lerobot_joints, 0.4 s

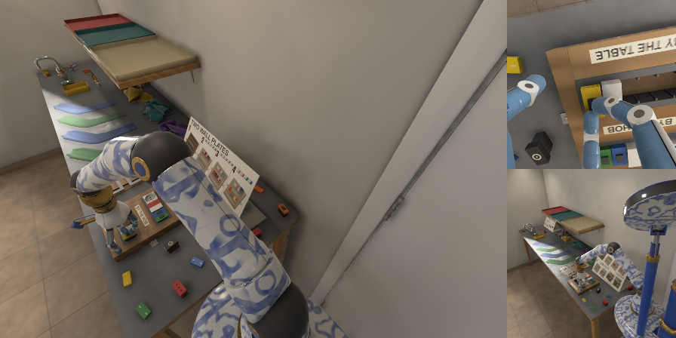R joints -6 47 22 84 -20 53 74, 567 190 67, 1 0 -100, 77 -63 1, 40, tips 0 -64 147, 8 4 146, -10 5 147. Torso joints 476. Base. Head -39 45. Camera 3 100 743, 55 -44 -70, -63 -78 0
{"j1.pos": -6.0, "j2.pos": 46.7, "j3.pos": 22.4, "j4.pos": 83.7, "j5.pos": -20.3, "j6.pos": 53.0, "j7.pos": 73.6, "grip.pos": 28, "thumb_x.pos": 0.0, "thumb_y.pos": -63.5, "thumb_z.pos": 146.7, "index_x.pos": 8.3, "index_y.pos": 4.4, "index_z.pos": 145.7, "middle_x.pos": -10.1, "middle_y.pos": 5.4, "middle_z.pos": 147.0, "t1.pos": 476.2, "forward.pos": 0.0, "left.pos": 0.0, "turn_left.pos": 0.0, "pan.pos": -38.8, "tilt.pos": 44.8}

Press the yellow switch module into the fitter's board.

{"j1.pos": -6.4, "j2.pos": 48.0, "j3.pos": 21.9, "j4.pos": 83.9, "j5.pos": -20.7, "j6.pos": 51.7, "j7.pos": 73.9, "grip.pos": 26, "thumb_x.pos": 0.0, "thumb_y.pos": -63.0, "thumb_z.pos": 146.5, "index_x.pos": 8.3, "index_y.pos": 5.4, "index_z.pos": 147.7, "middle_x.pos": -3.8, "middle_y.pos": 4.1, "middle_z.pos": 146.0, "t1.pos": 475.7, "forward.pos": 0.0, "left.pos": 0.0, "turn_left.pos": 0.0, "pan.pos": -38.8, "tilt.pos": 44.8}
